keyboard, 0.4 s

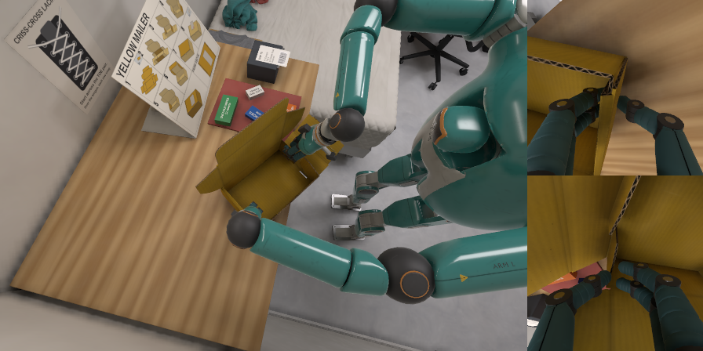R 117 652 332, -37 90 22, -51 0 -86, 7, tips 0 -14 144, 12 12 147, -12 8 146. L -17 707 122, -1 97 26, -65 19 -73, 3, tips 0 9 142, 12 -10 144, -12 -13 145. Base. Camera 741, 5 94 34, 100 -5 0

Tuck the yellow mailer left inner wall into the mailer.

R> a10 r41 s23 k6 q3 z24 thumb 0 -6 1 index 0 4 0 middle 0 7 0 L> d13 s3 q3 x3 thumb 0 1 1 index 0 1 -1 middle 0 -1 1
